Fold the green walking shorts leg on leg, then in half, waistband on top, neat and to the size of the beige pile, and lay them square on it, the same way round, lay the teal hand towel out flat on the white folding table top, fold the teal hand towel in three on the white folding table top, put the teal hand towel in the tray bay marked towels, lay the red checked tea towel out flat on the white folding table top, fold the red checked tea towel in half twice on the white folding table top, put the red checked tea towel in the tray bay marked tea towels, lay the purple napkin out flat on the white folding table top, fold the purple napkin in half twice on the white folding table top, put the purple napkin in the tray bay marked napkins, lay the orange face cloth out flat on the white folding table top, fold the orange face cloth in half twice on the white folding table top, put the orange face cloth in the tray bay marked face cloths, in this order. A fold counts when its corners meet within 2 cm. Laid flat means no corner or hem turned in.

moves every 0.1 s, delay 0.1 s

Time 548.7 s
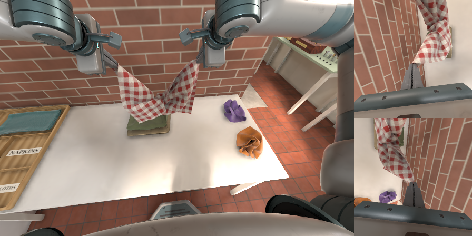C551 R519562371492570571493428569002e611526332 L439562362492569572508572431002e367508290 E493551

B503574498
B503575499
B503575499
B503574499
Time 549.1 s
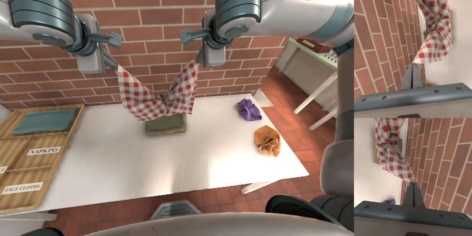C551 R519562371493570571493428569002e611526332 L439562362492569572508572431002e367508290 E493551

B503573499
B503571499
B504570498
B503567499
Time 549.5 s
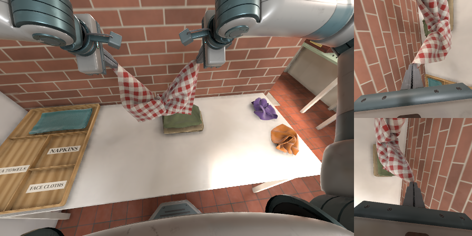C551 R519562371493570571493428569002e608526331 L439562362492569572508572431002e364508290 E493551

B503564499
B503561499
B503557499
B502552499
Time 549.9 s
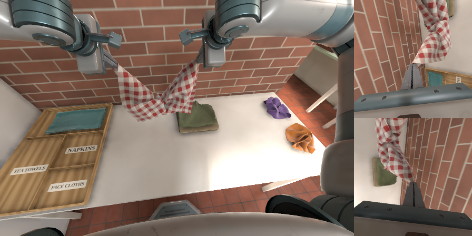C551 R519562371493570571493428569002e611526332 L439563362492569572508572431002e367508290 E493551

B502547499
B502542499
B501537499
B501531500
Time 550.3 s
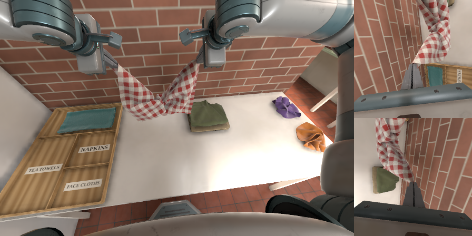C551 R519562371493570571493428569002e610526331 L439563362492569572508572431002e366508290 E493551

B501525500
B501519500
B500513499
hold
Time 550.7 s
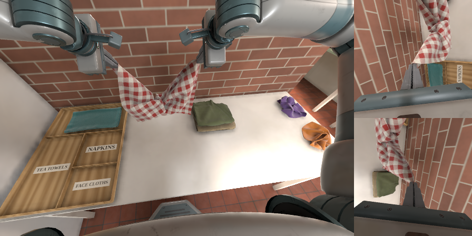C551 R519562371493570571493428569002e609526331 L439563362492569572508572431002e364508290 E493551

hold
hold
hold
hold
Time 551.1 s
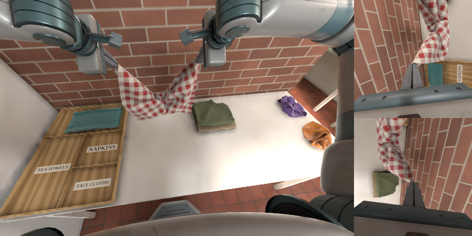C551 R519562371492570571493428569002e607526331 L439562362492569572508572431002e363508290 E493551

hold
hold
hold
hold
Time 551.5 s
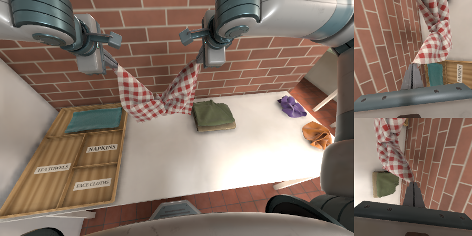C551 R519562371493570571493428569002e608526331 L439563362492569572508572431002e364508290 E493551

hold
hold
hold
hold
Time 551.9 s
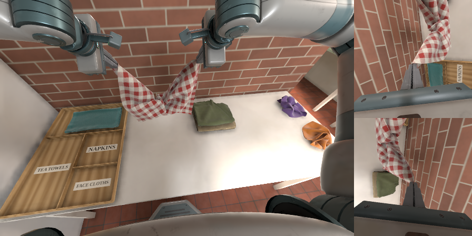C551 R519562371493570571493428569002e607526331 L439562362492569572508572431002e363508290 E493551

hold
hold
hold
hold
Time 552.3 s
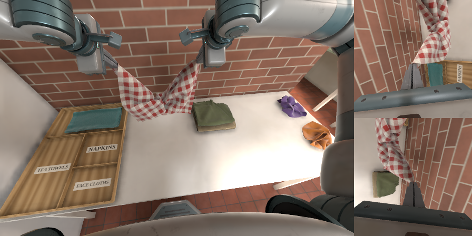C551 R519562371493570571493428569002e608526331 L439562362492569572508572431002e363508290 E493551

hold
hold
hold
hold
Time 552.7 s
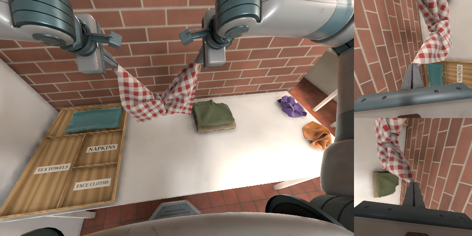C551 R519562371493570571493428569002e608526331 L439562362492569572508572431002e363508290 E493551

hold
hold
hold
R488507504499497500500 L497507494499497500500
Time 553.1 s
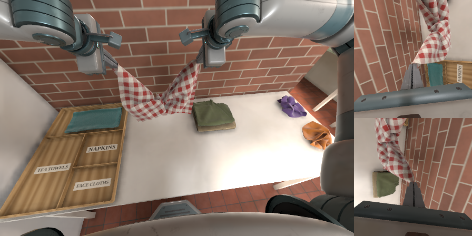C551 R519562371493570571493428569002e607526331 L439562362492569572508572431002e363508290 E493551

R476516509497494499500 L493516488497494499500
R463529515495490499500 L488528482494491499500
R456538519495488499500 L484536478492488498500
R454544520494486499500 L482541478491486498500
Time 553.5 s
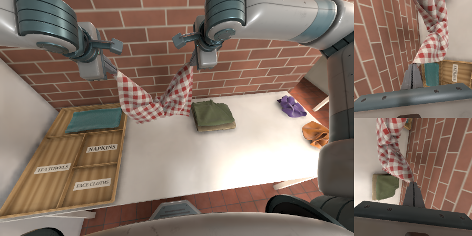C551 R510570375488573567486432572002e602531335 L436570358487573567514568428002e363510291 E493551

R456547519494485499500 L482544479491485498500
R462547516494485499500 L485545481491486498500e503516513
R468548512494485499500 L489546484491487498500e505517514
R475548509494487499500 L492547488492489498500
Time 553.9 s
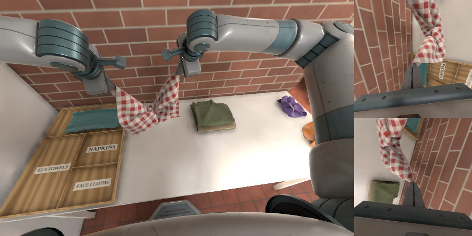C551 R497585381480578559474437573002e596540339 L431584353480579558527561425002e364515294 E493551

R479549507494489499500 L494550492493492498500
R485549505495491498500e491527505 L495551495494494498500
R490549503495492498500e494525503 L496551497494495498500e500522511
R497549497495494497500 L500550494494497497500e500529512
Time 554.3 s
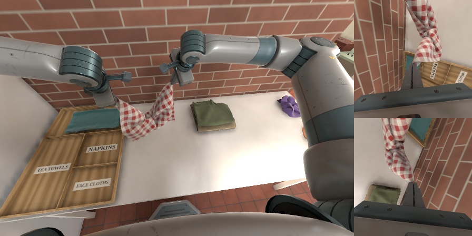C551 R492600383475582552465443574002e593548341 L429600351477584550534555424002e364523298 E493551

R503549490494497497500 L505548489493499497500
R510548479494499497500 L511547482492501496500
R516548470494500497500 L515545475492502496500
R521547461494500497500 L519543467491502496500
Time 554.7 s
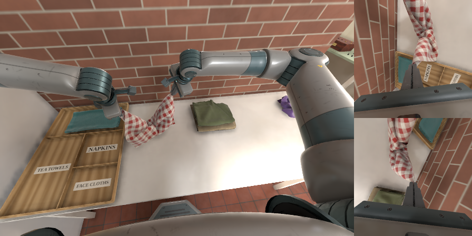C551 R493614380476585547461448576002e593554341 L431613348480588544536548420002e365530301 E493551

R524547455493500497500 L522541460491502496500
R527546449493500497500 L524541456491502496500e511526515
R528545445493500497500 L525542454491502496500
R529546442493500496500 L526543453491501496500
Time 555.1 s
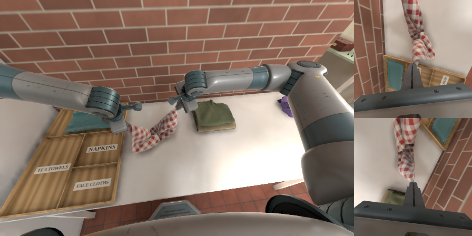C551 R501630364479589540460455579002e600564338 L438628335485592535536538415002e368540307 E493551

R527546442493500496500 L527543454491501496500
R526547445494500496500 L526543456492502496500
R523546449494500497500 L523544459493502497500
R523547452495500498500 L521545461494503497500
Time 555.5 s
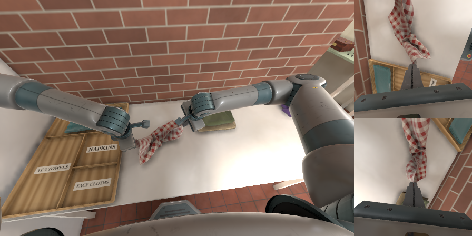C551 R508643349482592535458461582002e603571335 L445640323488595528536530412002e372549311 E493551

R522547454496500498500e514531484 L521546463496503498500e521544512
R523549454496499498500e514532482 L522547464496503498500
R524550453e515533480 L523548463497503499500
R524550452497500498500 L524549464497503499500
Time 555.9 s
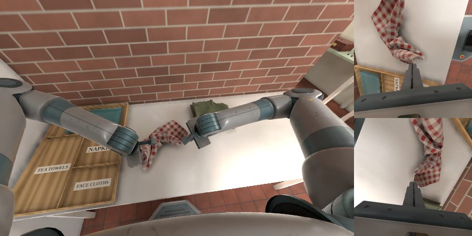C551 R516661334484594531457466583002e609584329 L452657310491597523534524409002e381567316 E493551

R523550451497500498500 L523549464497503499500
R523546453496500498500 L523547464497503498500
R523543455 L521545464496503498500
R521538458497500499500 L520541466497503498500e522542496
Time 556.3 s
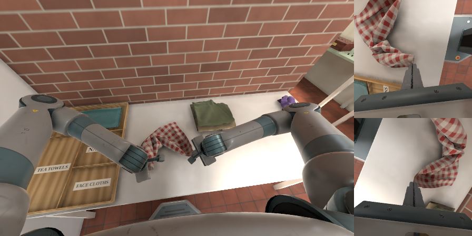C551 R523675319486595527456469585002e613595321 L459672299493598520531521407002e389584317 E493551

R520535461497500499500 L519537469497503499500
R517532465 L518533471498502499500
R515530469498500499500 L515529474
R511524475 L512523478
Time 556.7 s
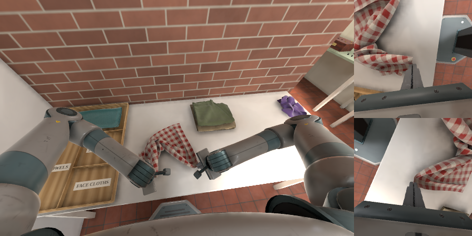C551 R529687308487596525456472585002e617603314 L465684291494598517529518406002e396596316 E493551

R508517481 L509515484
L505509489
R502504494
hold
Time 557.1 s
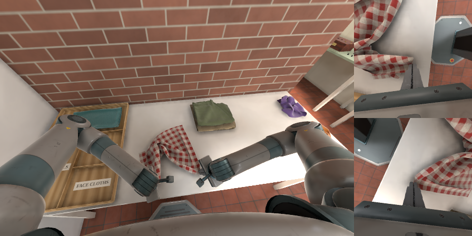C551 R531691304487596525456472585002e618605311 L467688287494598517529518406002e399601315 E493551

hold
hold
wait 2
L499499499
hold
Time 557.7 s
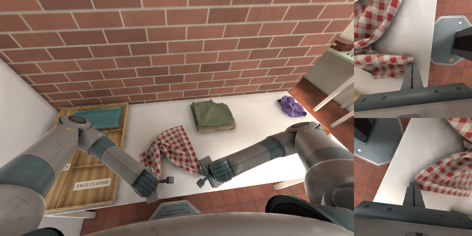C551 R531691304487596524456472586002e619606310 L467688287494598517529518406002e399602314 E493551

hold
R503500492499500499500 L500496496498500499516
R507501485498500499500 L500492493497501499527
R510502478497500498500e504501496 L501482495496504499500
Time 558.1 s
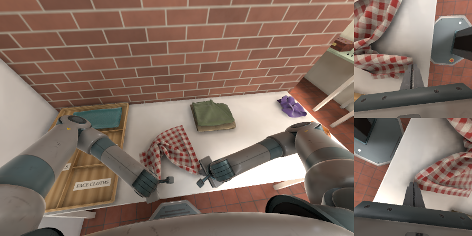C551 R532691304487596524456473586002e619606310 L467688286495598517529518406019e399602314 E493551

R511501475496500498500 L501471500495507499500
R509501475496500498500 L500458512494511498500
R508500477496500498515 L500451525493514498500e486434521
R506500481497500498505 L500458535494517499500e487431519
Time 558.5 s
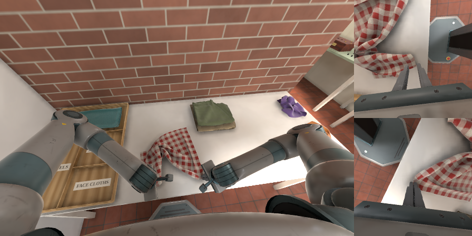C551 R535692297489597521456476586002e620606308 L468680286497599512524512404029e397595317 E493551

R505499486 L503471542495520500505
R504499490498500499507 L508484549496522500500
R503499491498500499511 L513491556497523500497
R502498492498500499500 L519495563498523500500
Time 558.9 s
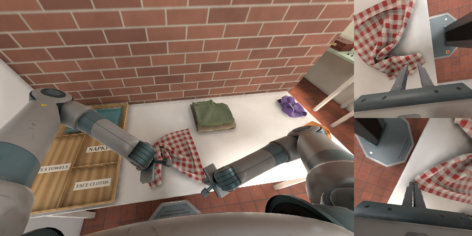C551 R537692292490598518455480587015e621607307 L469669301499600506501506400034e395572323 E493551

R501497493498500499505 L523496568498524500500
R501496495498500499500 L527496570499524500500
R501495496498500499506 L529496570499524500500
R501495497498500498500 L531496567499524500500
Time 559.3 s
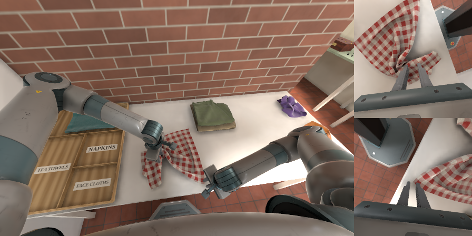C551 R537691290491598516455482588020e621607307 L475669319500600503478503402031e400564326 E493551

R501495497498500498505 L530497563499524500500
R501496497 L528499555499524500500e535494510
R501496497498501499500 L525500547499524500500
R500496497498505500500 L520500536499521500500
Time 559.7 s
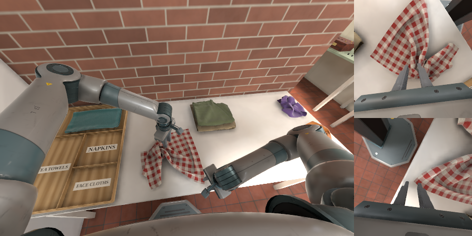C551 R538690289493599514455485588031e620606308 L485668341500600501451501413031e413560331 E493551

R500496497498511500500 L516499528499517500500
R500496498498517501500 L513499521500513500500
R500496499498521501504 L512500518500510500500
R500496499497523501500 L511501517501509500500
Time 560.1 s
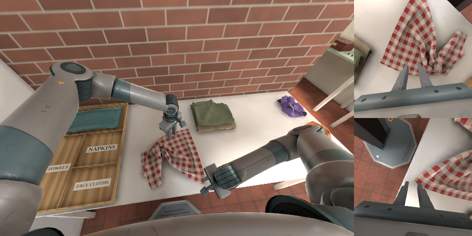C551 R538689289494599512466487593031e621608306 L490669350499600499436499423031e419561332 E493551

R500496499497524501497e501505496 L511501517500509500500
R500495499497524501500e500504497 L510501517500509500500
R500496499498524501500 L510502516500508500500
R499496499498524501500 L511502515500508500500
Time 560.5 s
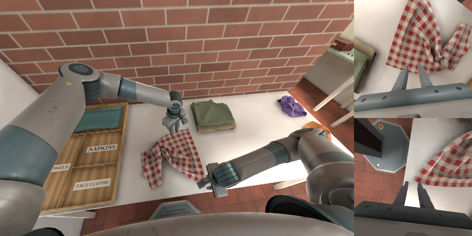C551 R538688289496599510488489599032e621609305 L494669355499600499430499429031e422562332 E493551

R499496499498524501500 L511503515501508500500
R499496499497524501500 L512503514500508500500
R499496499497524501500 L512504513500509500500
R499496499497524501500 L510504513500509500500
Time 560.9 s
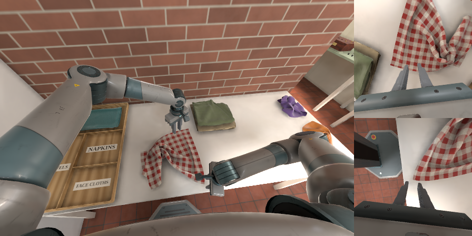C551 R538687289497600509514492599032e621611303 L497670360499600499424498436031e427564333 E493551

R499495500498524500500 L510505513501509500500e518507500
R499495500498524500500 L509506512501508500500e518507500
R498496499498524501500 L509507511500508500500
R498496499498524501500 L509508509500508500500
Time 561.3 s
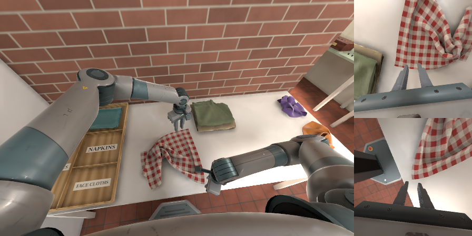C551 R538686289498600506539495592032e621613301 L501672365498600499418498443031e433566333 E493551

R498496499498524501500 L508508509500508500500
R497496500498524501500 L508508508500508500500
R497496500497524501500 L507509507500509500500
R497496501497524501500e501501497 L506509506501509500500
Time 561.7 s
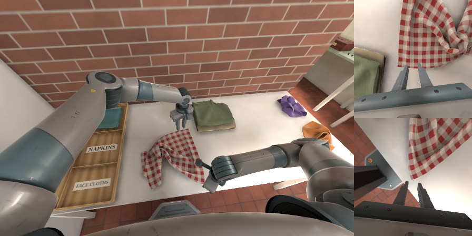C551 R537685289498600504564498577032e622615298 L504675368498600498413498452031e438570332 E493551

R498495501497524501500 L505509506501509500500
R498496501498524501500 L504509505501508501500
R498496501498524501500 L502509504500508501500
R498496502498524501500 L502509502500508501500
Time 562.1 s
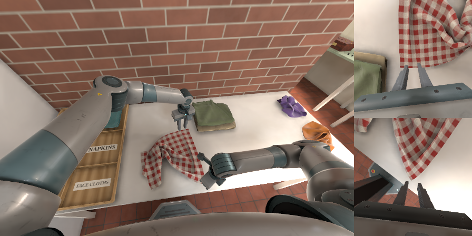C551 R537684289498600501580501560032e622616297 L506678370498600499409497459031e441573332 E493551

R497496503498523501500 L501509501500508500500
R497497502498520501500 L501508501500507500500
R496497502498516501500 L499506500500506500500
R497498501499510500500 L499504499
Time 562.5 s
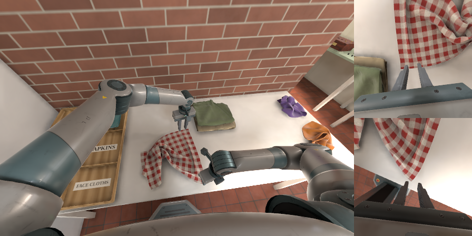C551 R536683291497600500592503538032e622617294 L506681371497600499406497467031e444575331 E493551

hold
R499499499500502500500
hold
hold
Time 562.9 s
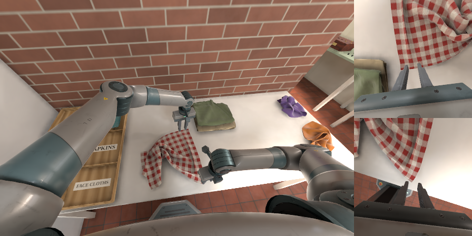C551 R536682291497600499595503530032e622618294 L506682371497600499405496470031e444576331 E493551

hold
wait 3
R498499499
hold
hold
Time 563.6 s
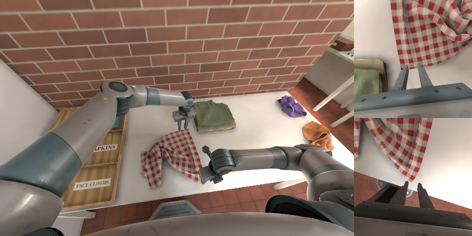C551 R536682291496600499595504530032e622618294 L506682371497600499405496470031e444576331 E493551

hold
hold
R498501499500504500500 L505500502500501500500
R497504500500509500500 L510503505
R495507501500514500500 L517506508500503499500
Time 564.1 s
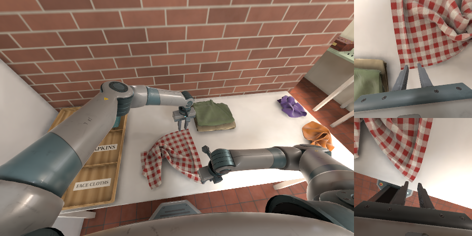C551 R536683291496600499596504528032e622618294 L507683372497600499405496470031e445577331 E493551

R495509503500518500500 L520509509501503499500
R494511503500521500500 L520511509501504499500
R494513502500522500500e495511493 L518513508501504499500
R495514502501521500500e496510492 L513514506501503499500
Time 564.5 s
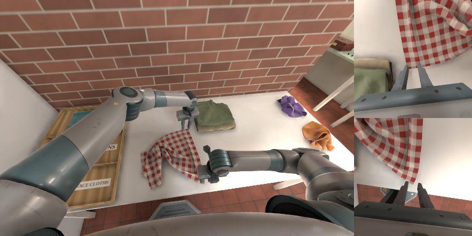C551 R534686292496600499600504506032e620622291 L514686375497600499403497474031e454582328 E493551

R496515501501519500500 L509514504501503499500
R498516501500514500500 L505515502
R499517499500508500500 L503517500
R499516499 L501516499
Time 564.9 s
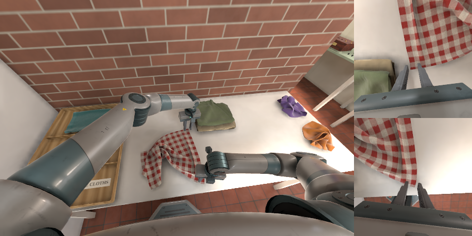C551 R533691293496600500599504489032e620625288 L516691377498600499403498477031e460587326 E493551

R499513499 L500513499
L499508499
hold
R499501498
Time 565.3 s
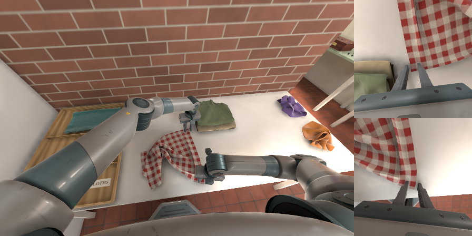C551 R533694293496600500599504488032e619626287 L516694377498600499403498477031e461589325 E493551

hold
hold
hold
R499501498500500500494 L498501499500500499494
hold
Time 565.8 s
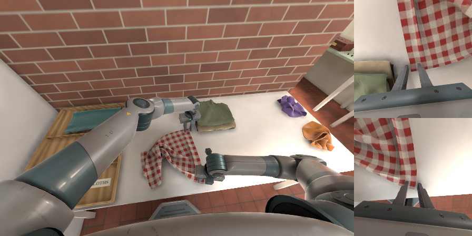C551 R533694293496600501599504488032e620626287 L516694377498600500403498477031e462589325 E493551

R499502499
L499501499500500500500
R500502499500500499493 L499501499500500500494
hold
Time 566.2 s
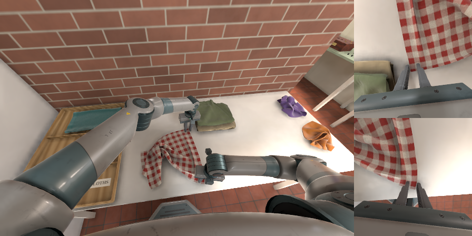C551 R533694293496600501599504488020e620626287 L516694377498600499403498477020e462589325 E493551

R499502499 L499501498
hold
R499502499500500500493 L499501498500500500492
hold
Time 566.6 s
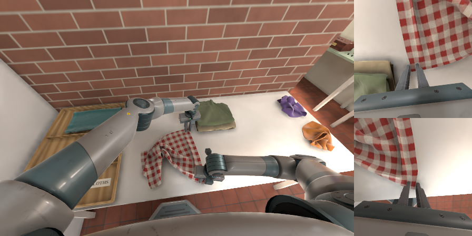C551 R533694293496600501599504488015e619626287 L516694377498600499403498477013e462589325 E493551

L498501498
hold
R499502499500500499493 L498501498500500500495
hold
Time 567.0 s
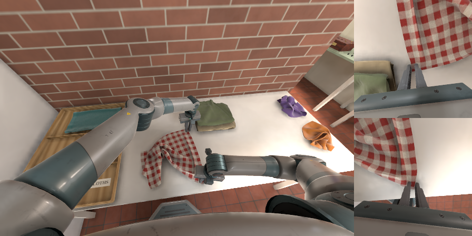C551 R533694293496600501599504488009e619626287 L516694377498600499403498477007e462589325 E493551

hold
hold
L498501498500500500495
L497501498
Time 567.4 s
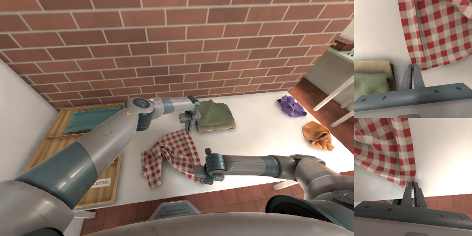C551 R533694293497600501599503488009e619626287 L516694377498600499403498477000e462589325 E493551

hold
L497501498
hold
hold
hold
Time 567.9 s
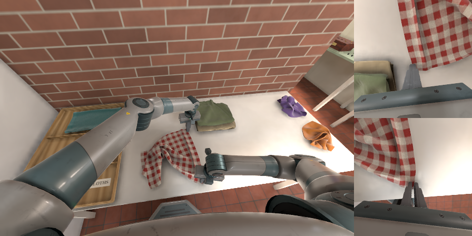C551 R533694293497600501599503488009e619626287 L516694377498600499403498477000e461589325 E493551

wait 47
R498498499500499500510 L498497498500500500511e501496501
R498494499500499500523 L497492498500500500532
R496490500 L496488498
R496488500500500500500 L495486497
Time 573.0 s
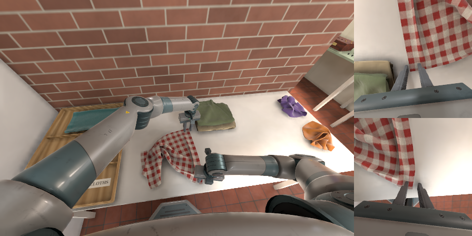C551 R532693293497600501599503489032e619626287 L516693377498600500403498477032e460587326 E493551

R496491499 L496489497
hold
R498497499
hold
